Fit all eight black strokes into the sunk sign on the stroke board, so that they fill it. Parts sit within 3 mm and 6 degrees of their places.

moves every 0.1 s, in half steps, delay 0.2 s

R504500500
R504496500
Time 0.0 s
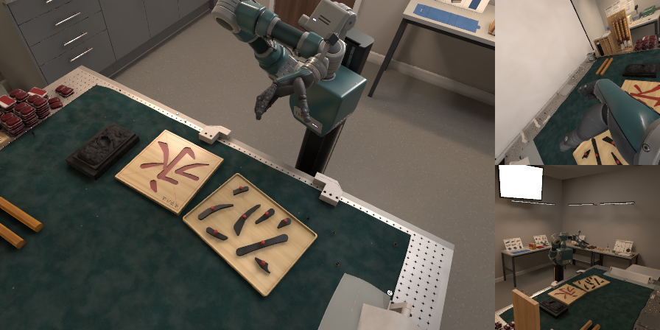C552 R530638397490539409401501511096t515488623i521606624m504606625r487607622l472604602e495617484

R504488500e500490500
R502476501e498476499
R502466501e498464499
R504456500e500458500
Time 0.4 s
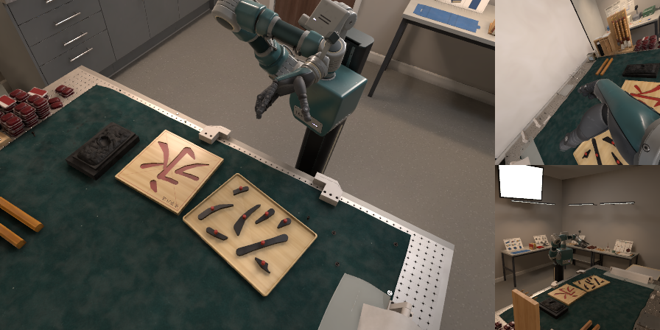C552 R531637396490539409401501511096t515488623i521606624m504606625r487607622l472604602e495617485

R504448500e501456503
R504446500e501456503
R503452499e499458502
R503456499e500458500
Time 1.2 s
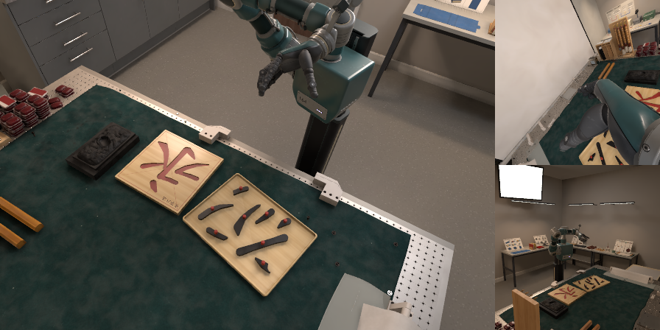C552 R530617396490539409401501511096t515488623i521606624m504606625r487607622l472604602e495600485

R504458502e498458499
R504456502e500456500
R503456499e500456500
R504456500e500456500
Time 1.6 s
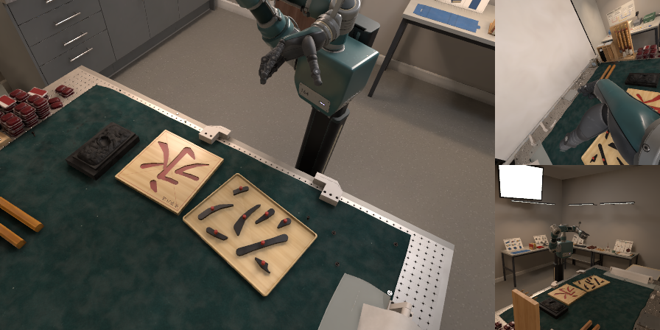C552 R531610397490539409401501511096t515488623i521606624m504606625r487607622l472604602e495591485

R504456500e500458500
R504458500e498458499
R504456500e498458499
R504456500e498458499
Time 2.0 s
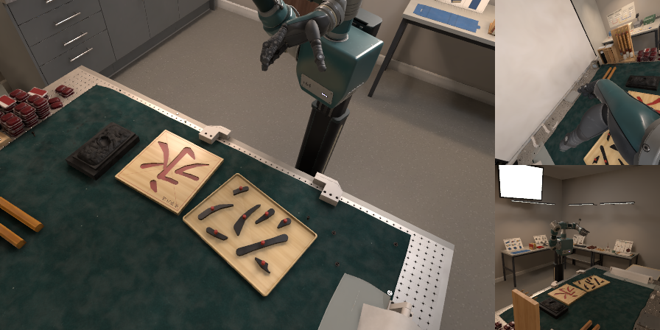C552 R530600397490539409401501511096t515488623i521606624m504606625r487607622l472604602e495582485

R504458500e500458500
R504464500e498460499
R504474500e497464497
hold
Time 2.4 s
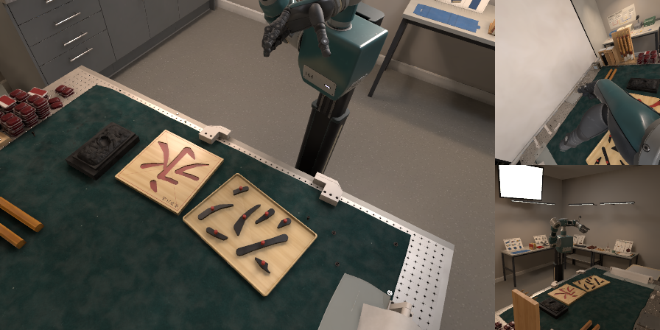C552 R530591396490539409401501511096t515488623i521606624m504606625r487607622l472604602e495573485

hold
hold
hold
R504496502
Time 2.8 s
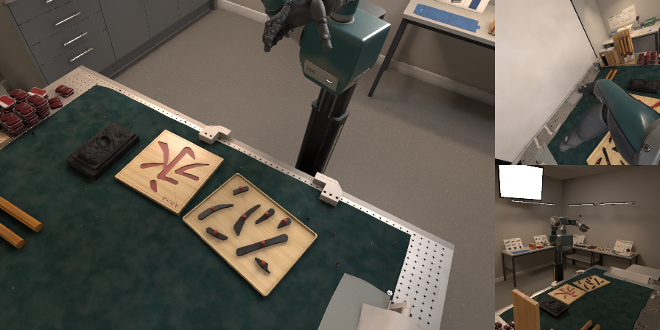C552 R530589396490539409401501511096t515488623i521606624m504606625r487607622l472604602e495568484

hold
B500503506
B498510521
B496519540
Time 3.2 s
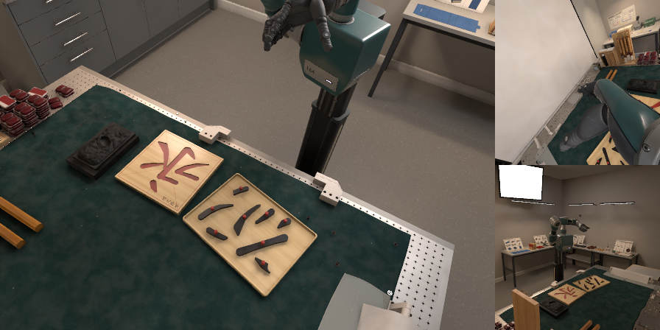C552 R530588397490539409401501511096t515488623i521606624m504606625r487607622l472604602e495568485

B494527556
B494531564
B494532565
B494528559
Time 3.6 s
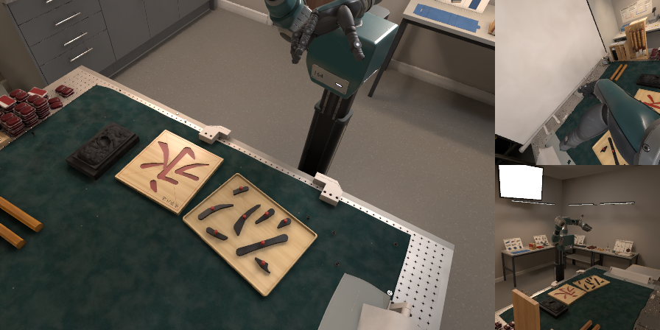C552 R549588386501539408400501499096t515488623i521606624m504606625r487607622l472604602e502568472

B495522546
B497513529
hold
hold
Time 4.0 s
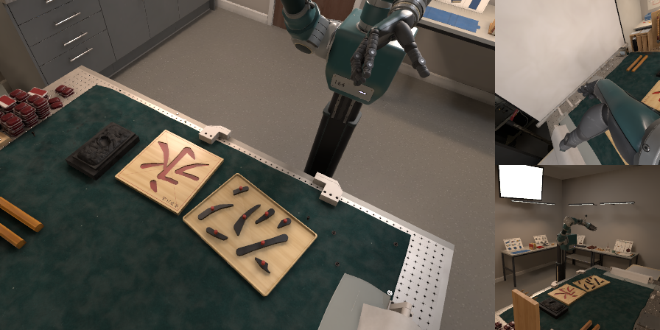C552 R576588376515539409401501484096t515488623i521606624m504606625r487607622l472604602e516568453

hold
hold
hold
hold
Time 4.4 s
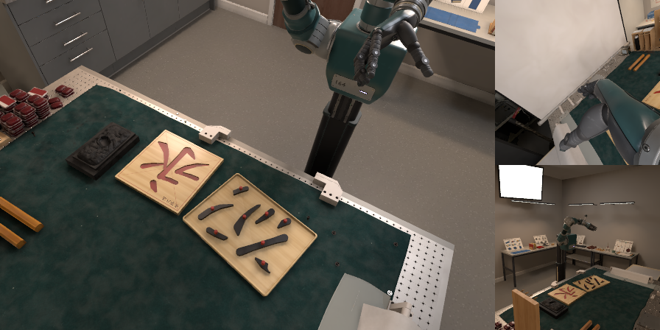C552 R575588376516539409401501483096t515488623i521606624m504606625r487607622l472604602e518568451

hold
Ri498500500m500487500r500495501
Ri496500500m500461491r500472499l501485506
Ri495500500m501444468r501440477l505454502
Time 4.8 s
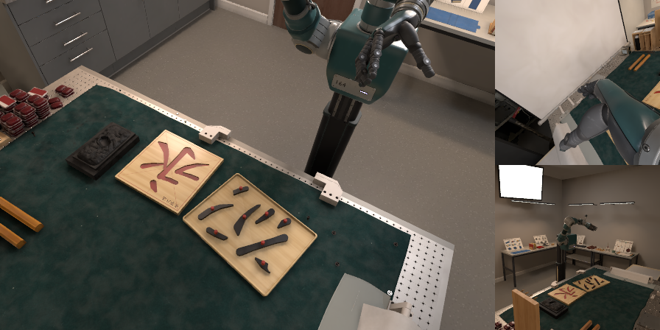C552 R576588376516539409401501483096t515488623i521606624m504606625r487607622l472604602e518568451

Rm502456454r502443452l507438477
Ri498500500m502480462r506470449l506455454
Rm501495481r502494471l504484459
Rr500499493
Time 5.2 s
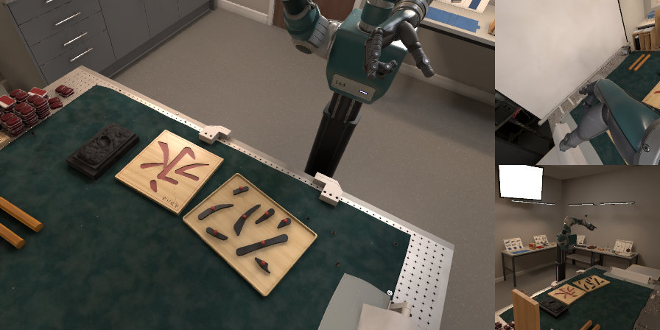C552 R576588376516539409401501483072t515488623i516604624m505545586r490541585l477544592e518568451

Rr500500497l501500495
Rt500504501i500496501m500500499l501501498
R504498502t500510502i500490502e502494510
R504496502t500512501i500488501e503490512
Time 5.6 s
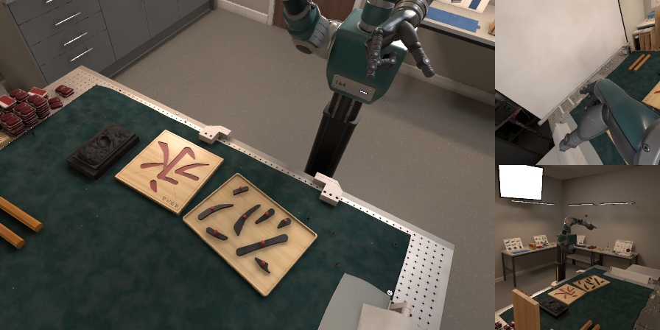C552 R576588376516539409401501483072t515488623i515605624m506543575r490540568l479538561e518568451

R504496502t500513500i500487500e502494510
Rt500510500i500489500
Rt500511500i500488500
Rt500512500i500488500
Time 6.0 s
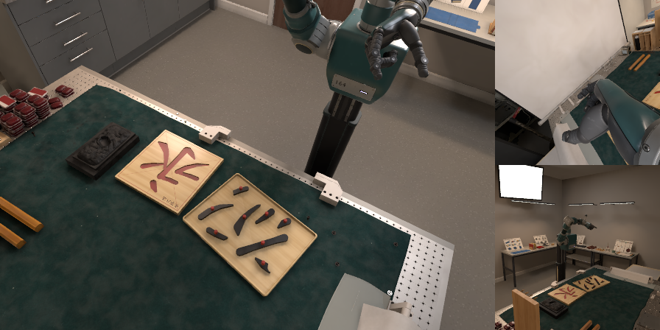C552 R576588376516539409401501483051t515501625i515591625m506543574r491540566l479539560e518567452

Rt500511500i500488500
Rt500510500i500488500
R507500503t500509500i500495500
Rt500509500i500494500
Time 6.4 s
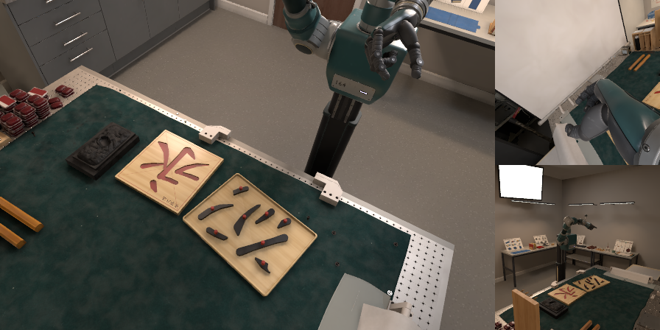C552 R576588376516539409401501483027t515517625i515574626m506543574r491540566l479539560e518567453

Rt500504499i500492499r500500499l500500499
Rt500500499i500499500l500499500
Rt500503499i500497499
Rt500499500i500501500
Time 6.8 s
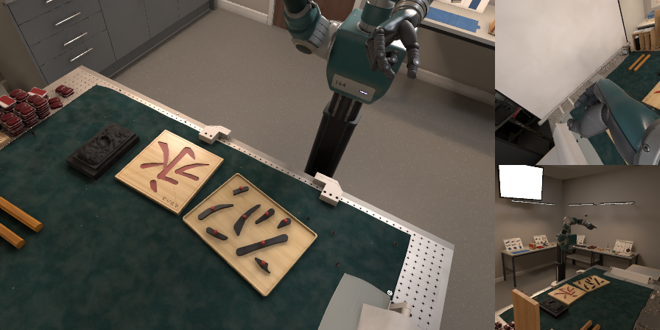C552 R576588376516539409401501483014t515525624i516565625m506543574r491540566l479539559e519567452

Rt500501500i500498499
R509498500501496498500t501508499i501491498m500500498r499500498l500501498
R516498498502492496500t501516496i502484495m500500497r500500497l501500497
R524498495502488495500t501515496m500500497r500500497l501500497
R531496494503482493500t499494502i498511503m500500502r500500502l500500502e494504499
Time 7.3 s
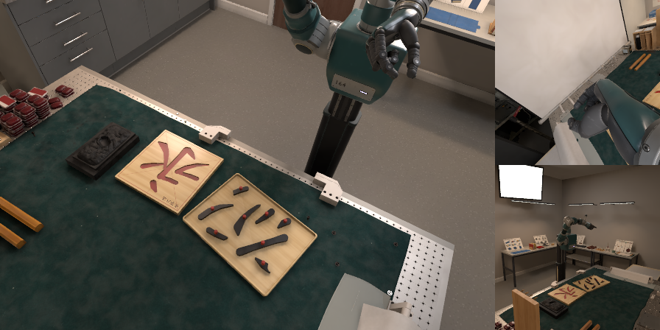C552 R577588376518539410402502481006t516530623i516559624m506543573r490540564l479539559e518567452

R538496493504476491500m500500502r500500502l500500502e490504502
R545494496505472489500t499490503i498512503m500500502r500500502e487508501
R552498496506468485500m500500501r500500501l500500501e484514493
R559502495509464480500e481518489
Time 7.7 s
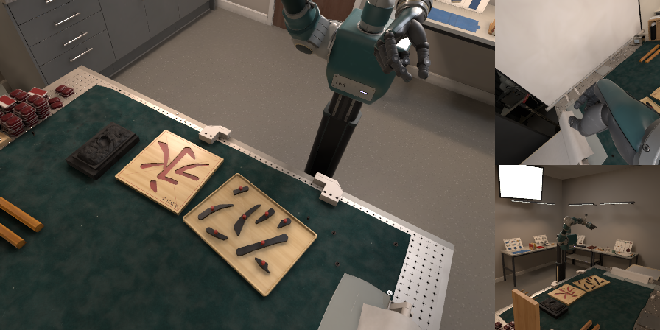C552 R584587375532540414405508468010t515530624i515565625m506543573r490540565l479539559e517568452

R564510498514460473500e476524485
R570520505520458465500e474534480
R576534511528456456500e469544471
R579544519535456445500e465556465
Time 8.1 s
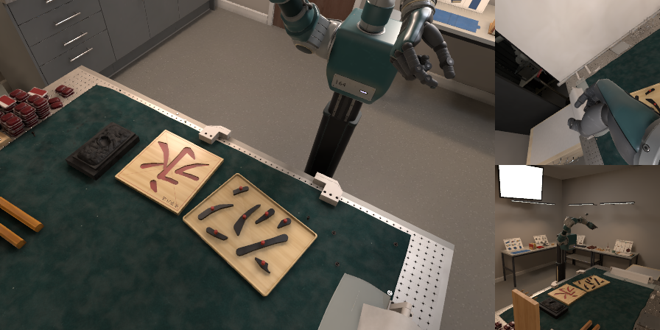C552 R597588375559539429419526447013t515527625i515566625m506543574r490540566l479539560e514571450

R579544528544456434500e461566459
R578534536550458426500e460578456
R569512541554460417500e462586457
R557488538555464409500e462594462
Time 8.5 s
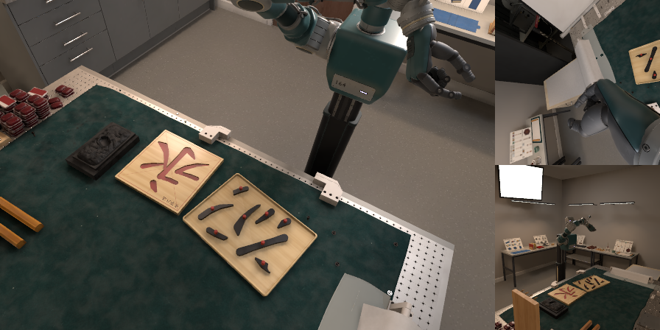C552 R613596381589523460456568441013t515527625i515566625m506544574r490540566l479539560e508581443

R537462529558470403500e463600464
R512442512560478398500e469608467
R485430489562486394500e471616472
R453430462563494390500e475622478
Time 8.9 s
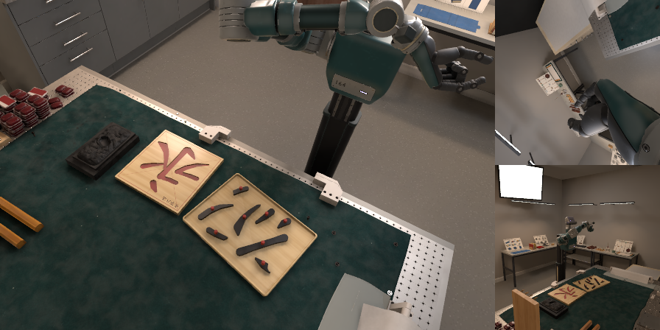C552 R623589388594473482522593471013t515527625i515566625m506544574r490540566l479539560e501598436

R422442433568504390500e478622486
R394466408572512392500
R370500388575518393500
R356542376578524397500e495628507
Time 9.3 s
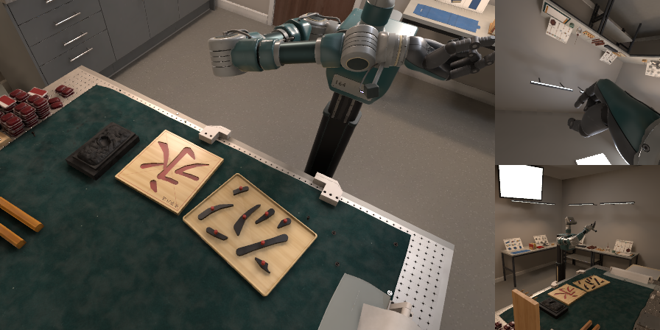C552 R609574377554427457583556509013t515527625i515566625m506544574r490540566l479539560e495620432

R348590372584530404500e501626513
R349640381588534410500e506628522
R354684399592536416500e508620532
R367714424594534419500e511614540
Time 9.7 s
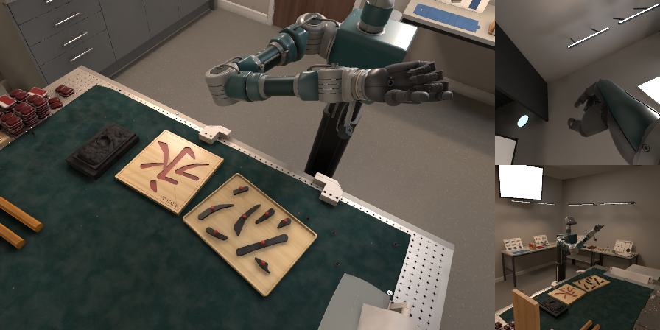C552 R577586350494448415599484502013t515527625i515566625m506544574r490540566l479539560e494644433

R385722454590530419500e513606545
R401712481581526415500e516598548
R412692501569524412500
R421674516558526412500
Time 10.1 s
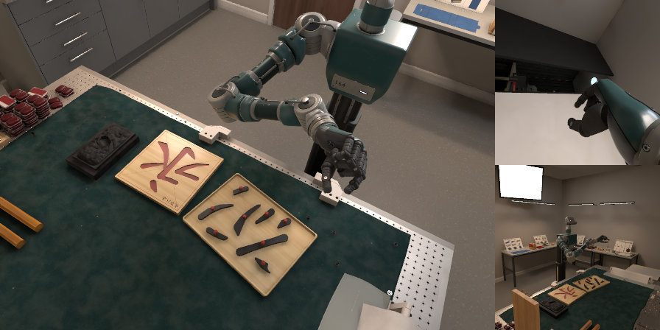C552 R549632336464521409573446458013t515527625i515566625m506544574r490540566l479539560e495667441

R431660527550528415500
R444650534546530420500
R451640542543530427500
R459630548538530434500
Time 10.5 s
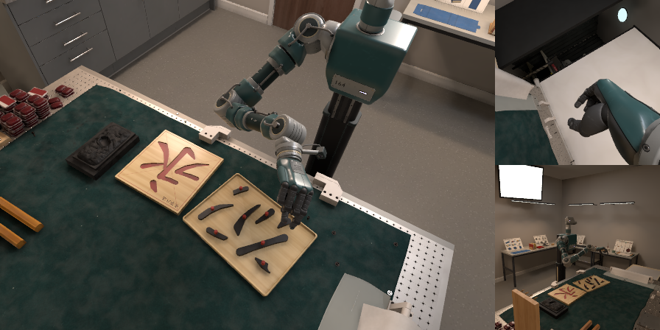C552 R533669340480573434525439425013t515527625i515566625m506544574r490540566l479539560e498684453

R467618551535530441500
R474606550531528448500
R479590548528526456500
R484578546526522461500
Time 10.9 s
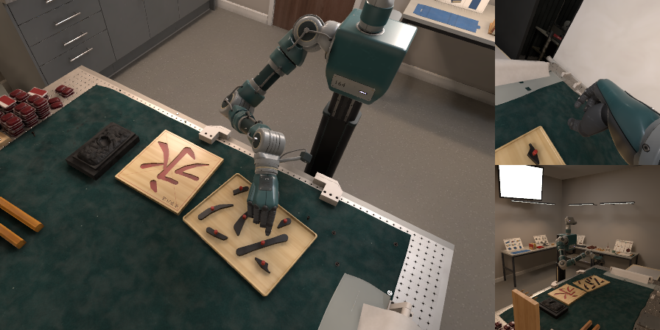C552 R526696351507591458482460410013t515527625i515566625m506544574r490540566l479539560e502694465

R488566543521520468500
R491554535518518473500
R494540528513514480500
R497526521510510487500
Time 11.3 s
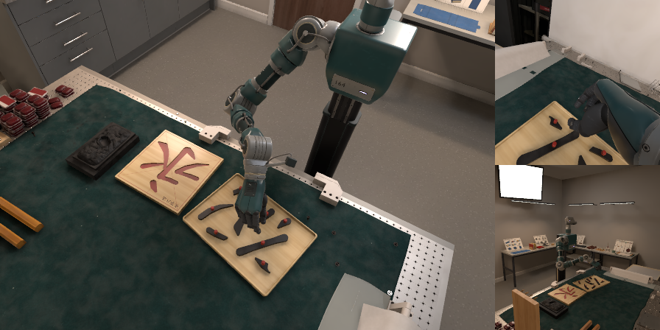C552 R523712361527592471460483410013t515527625i515566625m506544574r490540566l479539560e505699473

R498516514506506492500
hold
hold
hold
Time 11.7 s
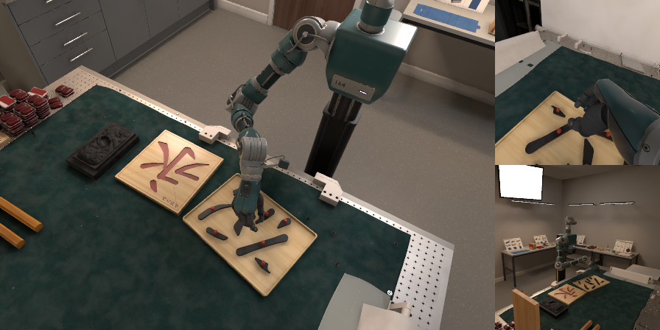C552 R522717365534591475453493412013t515527625i515566625m506544574r490540566l479539560e506701477

hold
R504508502
R504518502
R502538501
R503554499
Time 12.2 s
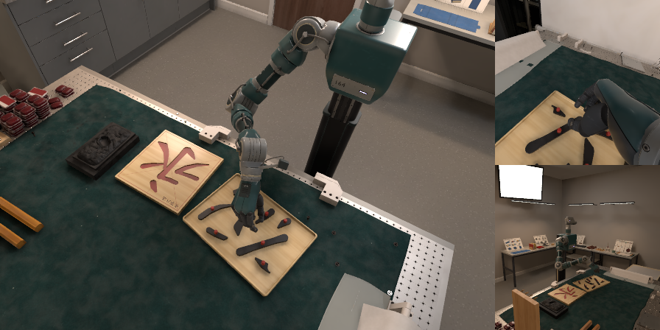C552 R522718365534591475453493412013t515527625i515566625m506544574r490540566l479539560e506701477

R503560499501500503500
R502556501
R502540501e503502508
R502524501
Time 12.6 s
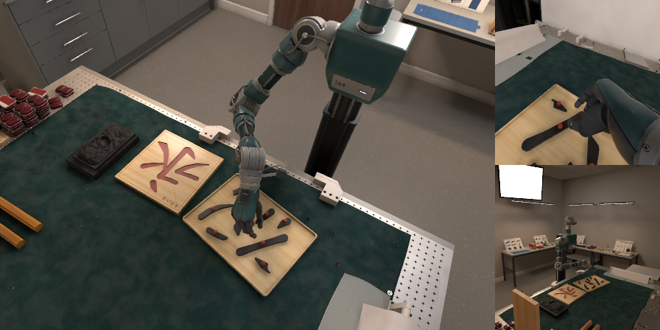C552 R522729364533591475454493412013t515527625i515566625m506544574r490540566l479539560e509703479

hold
hold
hold
hold
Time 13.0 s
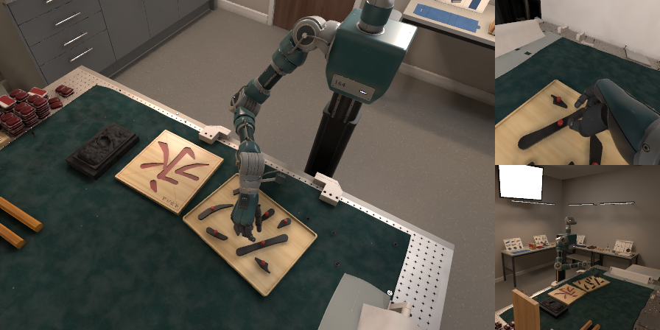C552 R522733364533591475454493412013t515527625i515566625m506544574r490540566l479539560e510704480

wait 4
R505506502500502500500
R511516505501502498500
R517528505
R522534505501502498500
R523538503
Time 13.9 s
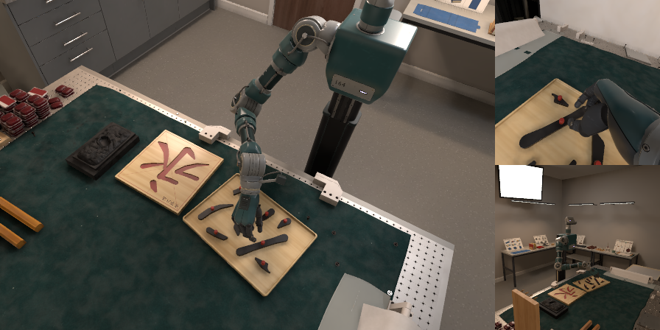C552 R523736365533591475453494412013t515527625i515566625m506544574r490540566l479539560e511704481

R522536501
R517530496
R513524495t500505500i500498500
R510518498t500507500i500496500
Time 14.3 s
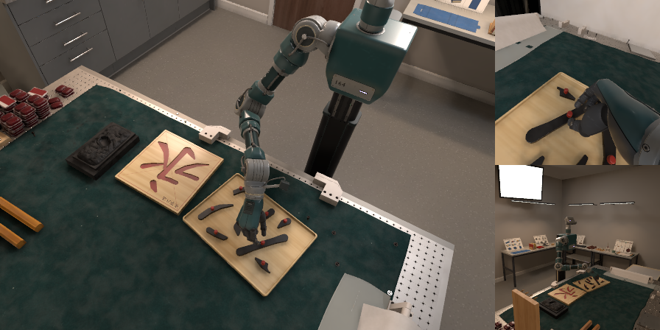C552 R527742365534591475452494412013t515527625i515566625m506544574r490540566l479539560e515707482

R507512499i500496500
Rt500506500i500495500
Rt500505500i501495500
Rt500505500i501495500
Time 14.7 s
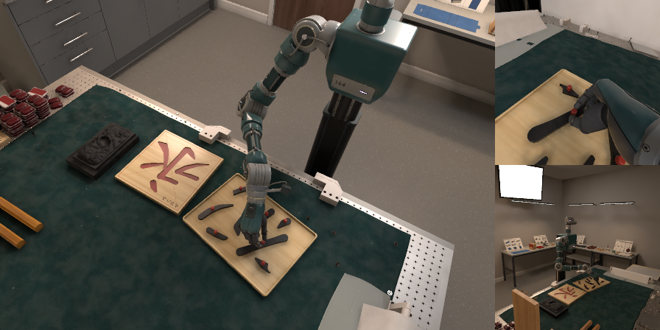C552 R528747365534591475452494412004t515534625i515562625m506543574r490540566l479539560e517708481

Rt500503499i500498499
Rt501507497i501494498m500500498r500501498l500501498
Rt501508497i501493498m500500497r500500497l501500497
Ri501492498m500500497r500500497l501500497
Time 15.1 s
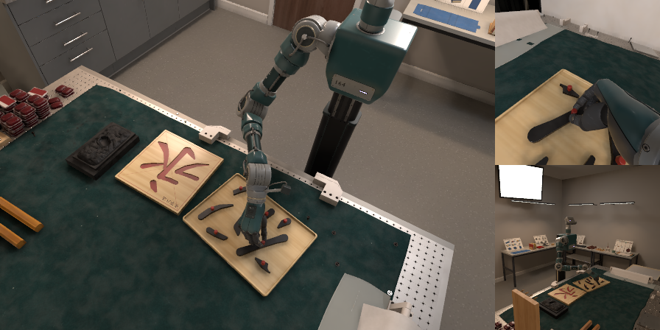C552 R528746364534591475452494412001t515536625i516560626m506543574r490540566l479539560e517708481

Rm500500497r500500497l501500497
Rm500500497r500500497
Rm500500497r500500497l500500498
R502494501
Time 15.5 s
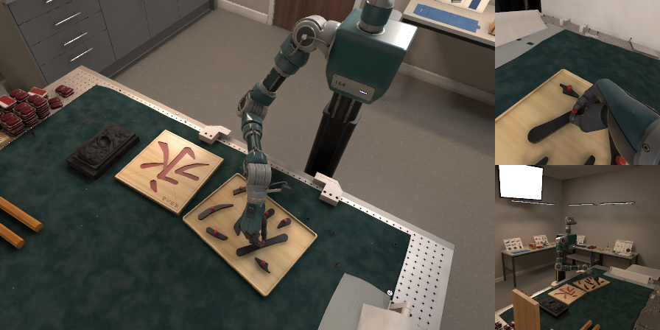C552 R528746364534591475452494412000t515537624i516559626m506544570r490540562l479539556e517708481

R502490501m500500497r499501498l500501498
R502480501
R504472502
R502466501m500501498r500501499l500501499
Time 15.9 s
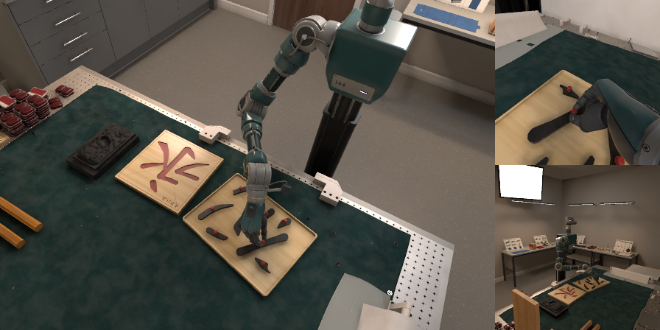C552 R528745364534591475452494412000t515537624i516559626m507544567r490541559l479540553e517708481

R502464501
R502470501
R503478499
R503488499
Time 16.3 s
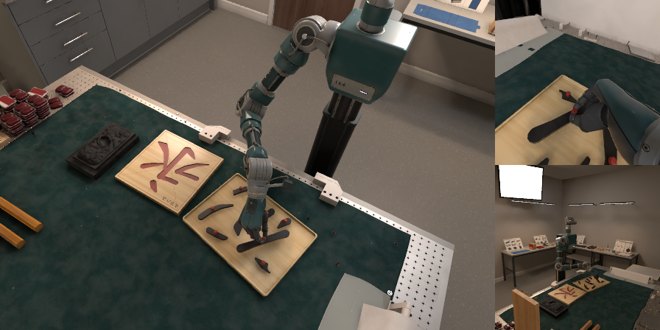C552 R528739365534591475452494413000t515537624i516559626m507545565r490541558l478541552e515707481

hold
R504498502
hold
hold
hold
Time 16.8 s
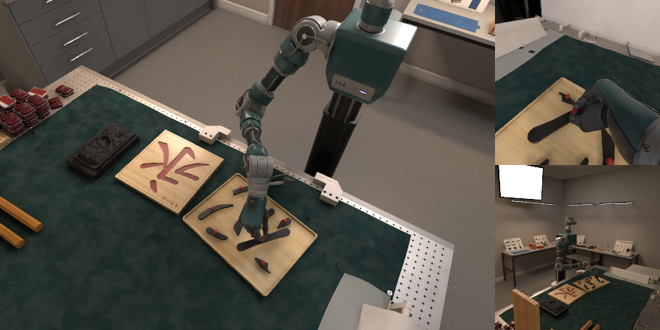C552 R528737364534591475452494413000t515537624i516559626m507545565r490542558l478541552e515707480

R496496509500506500500
R485492520500516500500
R470490535500528500500
R457492549500540500500
R444494563500554500500
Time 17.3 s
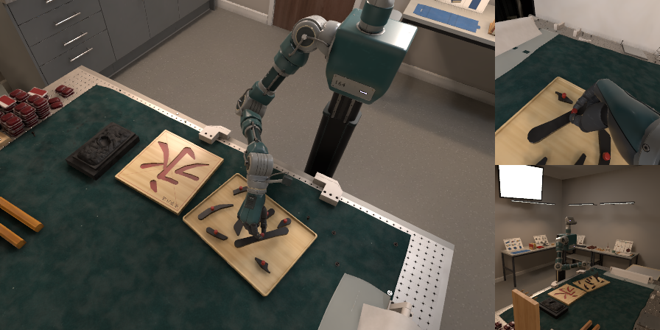C552 R527736366533591474448494415000t515537624i516559626m507545565r490542558l478541552e515707482

R436496572499562502500e542520553
R431498577501566503500e545518548
R429498578501566503500e548516536
R428498575500568500500e550516526
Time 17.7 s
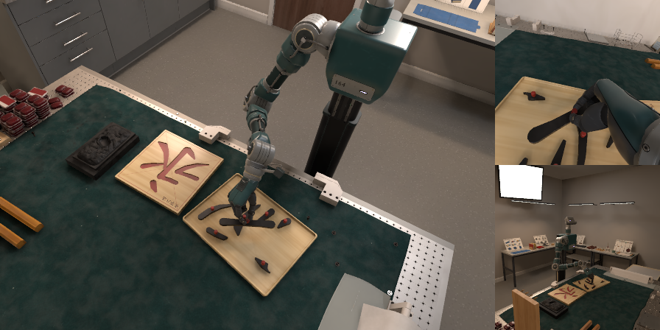C552 R515735378522591464422494438000t515537624i516559626m507545565r490542558l478541552e522711492

R428500575500568500500e546514516
R428500573501568503500e542512503
R428500573501568503500e537512495
R428500575502568501500e531510485
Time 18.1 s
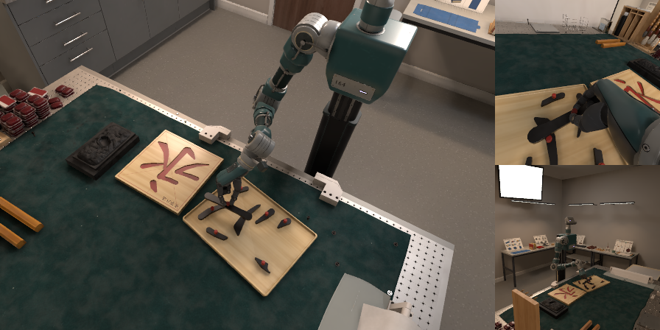C552 R497735395500591458401494486000t515537624i516559626m507545565r490542558l478541552e531714499

R428500575502568501500e523508477
R428498573502568501500e515506470
R427498573502568501500e507504464
R427498573502568501500e499502458
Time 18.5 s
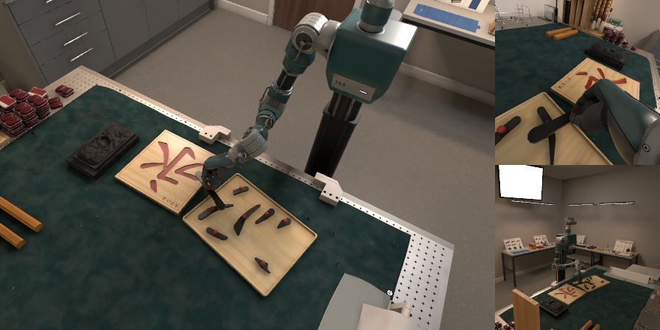C552 R481734410480591463406493533000t515537624i516559626m507545565r490542558l478541552e538716497

R427498573502568501500e490500452
R427498571502566501500e481496448
R426498570502566501500e470490448
R429500567502564501500e464486447
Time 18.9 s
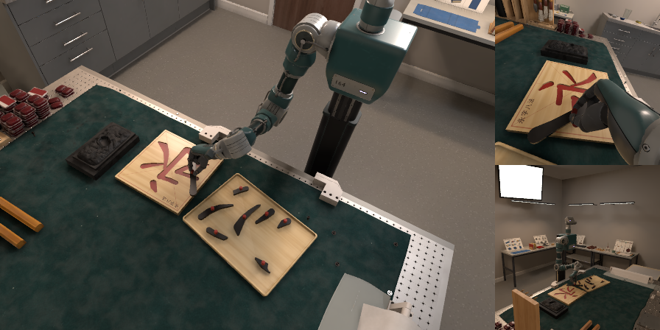C552 R465734425466591477431492572000t515537624i516559626m507545565r490542558l478541552e538717489

R436504561501560498500e462484453
R449510552501548498500
R461512540502536501500
R475516526502524501500
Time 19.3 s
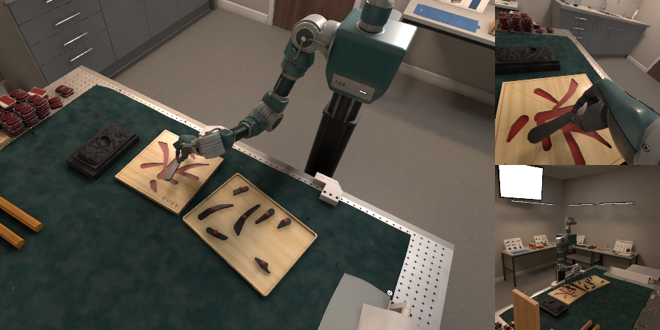C552 R450735439460592494468492594000t515537624i516559626m507545565r490542558l478541552e532714479

R487518514500514500500
R496518505
R502516501
R502510501
